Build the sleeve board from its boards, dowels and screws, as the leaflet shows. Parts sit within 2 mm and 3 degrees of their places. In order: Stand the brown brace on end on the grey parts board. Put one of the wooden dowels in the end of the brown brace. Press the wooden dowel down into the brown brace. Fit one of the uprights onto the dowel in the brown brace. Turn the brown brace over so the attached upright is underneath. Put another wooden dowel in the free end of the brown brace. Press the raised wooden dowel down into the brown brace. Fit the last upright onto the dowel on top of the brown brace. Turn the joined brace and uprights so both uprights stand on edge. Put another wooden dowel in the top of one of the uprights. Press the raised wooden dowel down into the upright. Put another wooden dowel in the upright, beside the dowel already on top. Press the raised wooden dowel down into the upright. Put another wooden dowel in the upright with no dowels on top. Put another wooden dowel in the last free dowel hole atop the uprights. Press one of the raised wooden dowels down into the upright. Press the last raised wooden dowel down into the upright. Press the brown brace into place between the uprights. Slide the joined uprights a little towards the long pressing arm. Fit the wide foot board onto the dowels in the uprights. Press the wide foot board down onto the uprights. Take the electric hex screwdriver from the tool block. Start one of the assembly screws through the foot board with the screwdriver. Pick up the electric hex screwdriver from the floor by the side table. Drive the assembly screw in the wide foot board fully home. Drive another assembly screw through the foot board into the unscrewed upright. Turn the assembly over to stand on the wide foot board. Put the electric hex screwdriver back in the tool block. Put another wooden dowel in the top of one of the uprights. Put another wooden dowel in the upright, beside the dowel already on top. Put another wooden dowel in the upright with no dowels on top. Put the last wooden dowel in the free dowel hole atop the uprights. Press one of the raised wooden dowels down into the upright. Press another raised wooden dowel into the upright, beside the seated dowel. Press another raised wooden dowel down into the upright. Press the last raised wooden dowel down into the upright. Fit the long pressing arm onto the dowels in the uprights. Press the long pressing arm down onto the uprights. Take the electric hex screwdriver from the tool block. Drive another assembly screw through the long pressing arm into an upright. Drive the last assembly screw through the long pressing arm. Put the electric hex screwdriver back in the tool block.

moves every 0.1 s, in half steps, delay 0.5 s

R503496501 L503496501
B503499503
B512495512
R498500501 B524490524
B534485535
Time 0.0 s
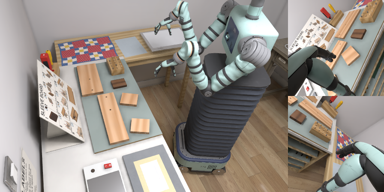C545 R538693591499600498400500508081t513490603i518589604m503589605e597708574 L534693485503600501600497498081t513510603i518411604m503410605e596712478

B543482544
B551479551
B556478555
L499500498 B557478557
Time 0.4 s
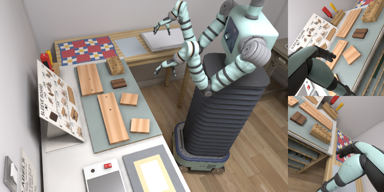C545 R532691588499600498400499504081t513490603i518589604m503589605e590708575 L532692482502600502600498502081t513510603i518411604m503410605e593711479

B556478557
B552479553
B546481547
B538484539
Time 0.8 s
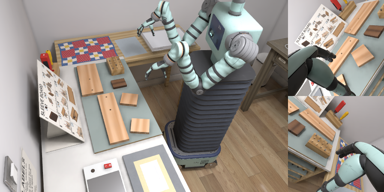C545 R496693580500600498401500487081t513490603i518589604m503589605e561708575 L514693475503600502598497520081t513510603i518411604m503410605e579711481

B529488529
B517493517
hold
hold
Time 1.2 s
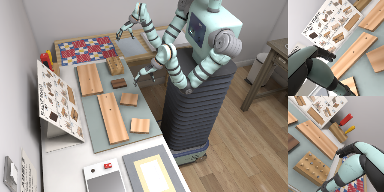C545 R469693566501600498404500473081t513490603i518589604m503589605e532708570 L503693466503600502594497533081t513510603i518411604m503410605e564712481

hold
hold
hold
hold
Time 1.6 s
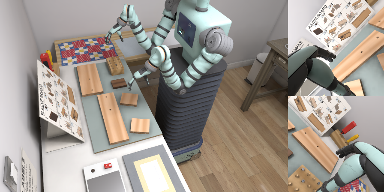C545 R459693560501600498405500467081t513490603i518589604m503589605e522708567 L498693461503600502592497539081t513510603i518411604m503410605e559712481

hold
hold
hold
L503498505500502500500
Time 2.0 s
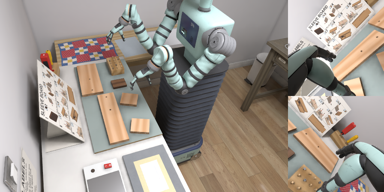C545 R461692560500600498405500468081t513490603i518589604m503589605e521708568 L500693461502600502592497539081t513510603i518411604m503410605e559712480

L496500509500506500500e506502475
L490504518500512500500e513502455
L485510525500518500500e517500446
L483512531501526502500e519498438
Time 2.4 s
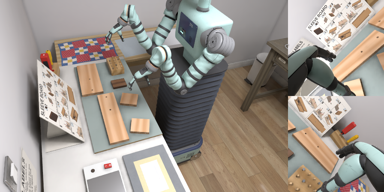C545 R460693560500600498405500468081t513490603i518589604m503589605e521708568 L499693461502600502592497539081t513510603i518411604m503410605e559712480

L482514536501530502500e516494437
L481516543500532500500e513490446
L479516547503534501500e506486455
L477518548503534501500e502486464
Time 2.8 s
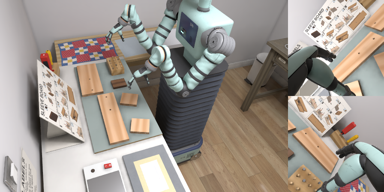C545 R460693560500600498405500468081t513490603i518589604m503589605e521708568 L496695466503600501596497528081t513510603i518411604m503410605e562712472

L478518545501534502500
L478518545501532502500
L479518547501532502500
L479518547501534502500
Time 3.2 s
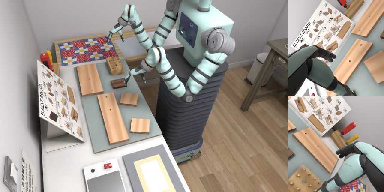C545 R460692560500600498405500468081t513490603i518589604m503589605e521708568 L492699474503600501600497507081t513510603i518411604m503410605e564710461

L479518547501534502500
L478516545503534501500e483490498
L478516545500534500500e480484489
L478516545500532500500
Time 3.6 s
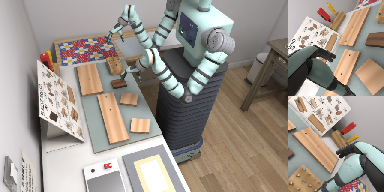C545 R460693560500600498405500468081t513490603i518589604m503589605e521708568 L487704484503600500598497482081t513510603i518411604m503410605e563708459

L479516547501532502500
L479516547501532502500e475484505
L479516547501532502500e470476497
L478516545501534502500
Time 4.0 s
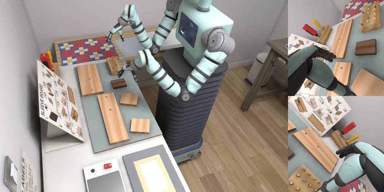C545 R460693560500600498405500468081t513490603i518589604m503589605e521708568 L483708495503600499590497457081t513510603i518411604m503410605e559706459

L476516546501534502500e467476510
L476516546502532499500e464470505
L480518544500532500500e464468505
L481532543501532502500e467470508
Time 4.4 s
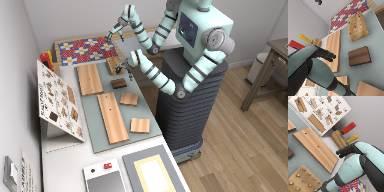C545 R460693560500600498405500468081t513490603i518589604m503589605e521708568 L477713506503600499575497434081t513510603i518411604m503410605e553702460

L483544542501530502500e471474514
L488548535501524502500
L490544527501518502500
L495530519500514500500
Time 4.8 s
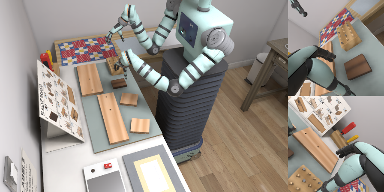C545 R460693560500600498405500468081t513490603i518589604m503589605e521708568 L473717515503600498558497419081t513510603i518411604m503410605e545696462

L497516511500508500500
hold
L503498501
hold
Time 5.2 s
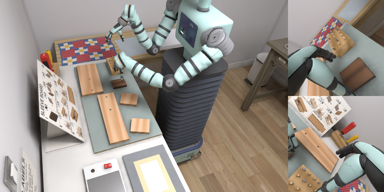C545 R460693560500600498405500468081t513490603i518589604m503589605e522708568 L469728522502600498541497409081t513510603i518411604m503410605e540693468

hold
hold
hold
L503496501
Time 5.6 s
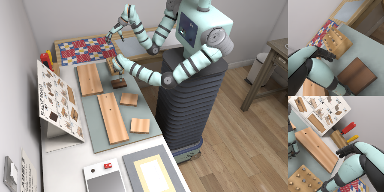C545 R460693560500600498405500468081t513490603i518589604m503589605e521708568 L468731524502600498538497407081t513510603i518411604m503410605e539693470

L503494501
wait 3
L503502501
L503508501
L503516501
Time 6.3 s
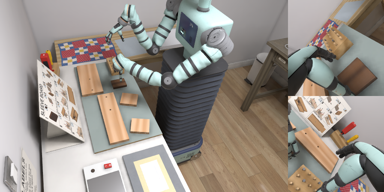C545 R460693560500600498405500468081t513490603i518589604m503589605e521708568 L469730524502600498538497408081t513510603i518411604m503410605e539693470

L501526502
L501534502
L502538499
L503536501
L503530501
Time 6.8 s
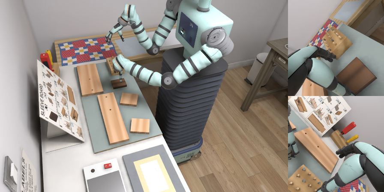C545 R460693560500600498405500468081t513490603i518589604m503589605e521708568 L469733524502600498538497407081t513510603i518411604m503410605e539693470

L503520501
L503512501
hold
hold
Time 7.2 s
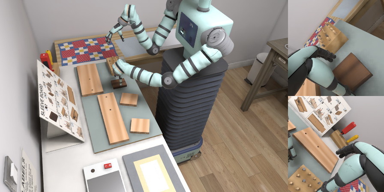C545 R460693560500600498405500468081t513490603i518589604m503589605e521708568 L468742524502600498538497407081t513510603i518411604m503410605e540695473

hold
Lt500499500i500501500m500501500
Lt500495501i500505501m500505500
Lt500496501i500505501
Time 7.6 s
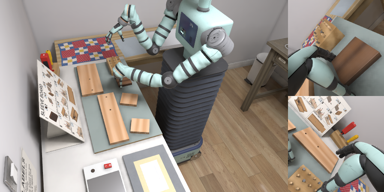C545 R460693560500600498405500468081t513490603i518589604m503589605e521708568 L469745524502600498538497407081t513510603i518411604m503410605e541696474

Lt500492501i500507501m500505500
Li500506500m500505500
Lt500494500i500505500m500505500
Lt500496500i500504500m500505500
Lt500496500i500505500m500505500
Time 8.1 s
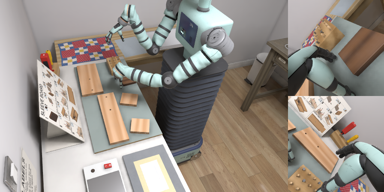C545 R460693560500600498405500468081t513490603i518589604m503589605e521708568 L469745524502600498538497407079t513507604i518416605m503415605e541696474

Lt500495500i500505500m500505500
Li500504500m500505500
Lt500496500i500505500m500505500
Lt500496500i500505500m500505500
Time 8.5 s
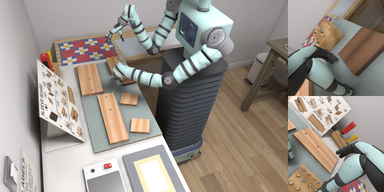C545 R460693560500600498405500468081t513490603i518589604m503589605e521708568 L468745524502600498538497408067t513500605i518422605m504420605e541696474

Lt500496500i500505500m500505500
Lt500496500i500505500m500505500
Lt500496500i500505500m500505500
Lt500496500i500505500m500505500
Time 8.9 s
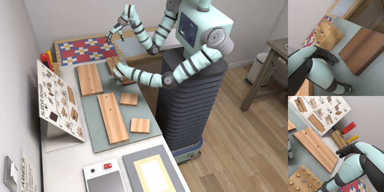C545 R460693560500600498405500468081t513490603i518589604m503589605e521708568 L468745524502600498538497408057t513495605i518427605m504426605e541696474

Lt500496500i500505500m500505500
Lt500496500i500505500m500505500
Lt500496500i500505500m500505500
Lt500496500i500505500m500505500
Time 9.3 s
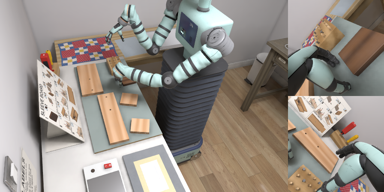C545 R460693560500600498405500468081t513490603i518589604m503589605e521708568 L468745524502600498538497408046t513491605i518433605m504432605e541696474

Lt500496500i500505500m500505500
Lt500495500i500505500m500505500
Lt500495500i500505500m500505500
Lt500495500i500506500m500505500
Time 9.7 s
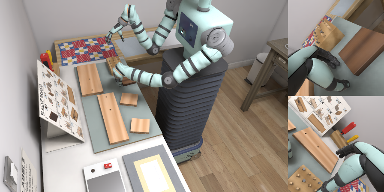C545 R460693560500600498405500468081t513490603i518589604m503589605e521708568 L468745524502600498538497408034t513486605i517440605m504438605e541696474

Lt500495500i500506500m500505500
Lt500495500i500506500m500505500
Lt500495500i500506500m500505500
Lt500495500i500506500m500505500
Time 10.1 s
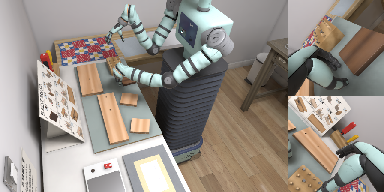C545 R460693560500600498405500468081t513490603i518589604m503589605e521708568 L468745524502600498538497408023t513481605i517446606m504444605e541696474

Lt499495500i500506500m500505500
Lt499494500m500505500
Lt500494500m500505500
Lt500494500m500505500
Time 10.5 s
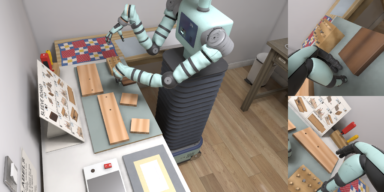C545 R460693560500600498405500468081t513490603i518589604m503589605e521708568 L468745524502600498538497408012t513475605i518453606m504450605e541696474

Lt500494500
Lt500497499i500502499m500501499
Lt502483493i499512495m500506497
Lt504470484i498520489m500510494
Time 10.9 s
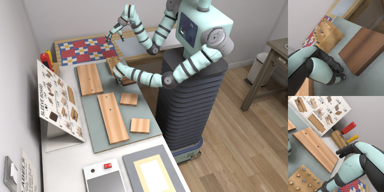C545 R460693560500600498405500468081t513490603i518589604m503589605e521708568 L468745524502600498538497408001t513470605i518457606m504455606e541696474

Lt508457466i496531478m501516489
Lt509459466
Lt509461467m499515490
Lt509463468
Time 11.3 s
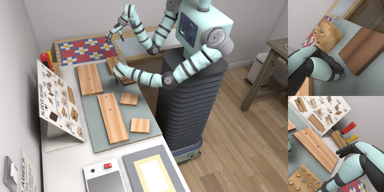C545 R460693560500600498405500468081t513490603i518589604m503589605e521708568 L468745524502600498538497407000t513465604i518458605m504459605e541696474

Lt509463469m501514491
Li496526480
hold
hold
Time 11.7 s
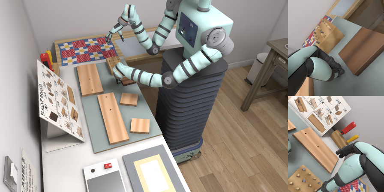C545 R460693560500600498405500468081t513490603i518589604m503589605e521708568 L468745524502600498538497408000t511459602i518463603m504461603e541696474

L501494502t509465472i497524482m501512492
L501488502t504485492i499505497m500495501
L503480501t501526506i501473506m499466505
L504474500t502549502i501452502m499456503
L513472506t502550501i500455499m499457500
L526474513500498500500t501534496i499470496m501475497
L533484517500496500500
L537494520500496500500
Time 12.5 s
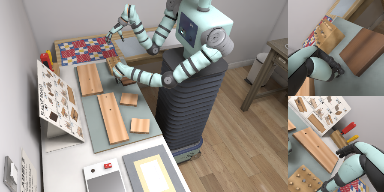C545 R460693560500600498405500468081t513490603i518589604m503589605e521708568 L468743525502600498538497407000t511460602i518457606m503453605e540695474

L539496519500496500500e515510482
L536496518e511502475
L532494516502498499500t500501500
L529494513502496499500
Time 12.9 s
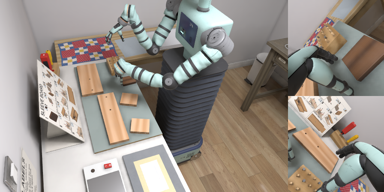C545 R460693560500600498405500468081t513490603i518589604m503589605e521708568 L473739527502600498539497408081t513508604i518413605m503411606e543697471

L519496509
L510498506
L506496503
L503496501
